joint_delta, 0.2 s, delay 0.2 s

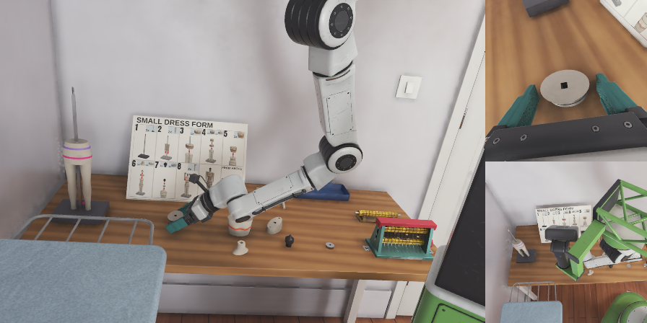R joints -69 -34 31 84 -25 -7 -130, 706 -15 23, 70 32 -64, 41 -91 0, 91. Torso joints 570. Base. Camera -2 776 683, 48 -79 -38, -82 -56 10

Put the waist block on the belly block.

R500501500499500500500454 B500500500
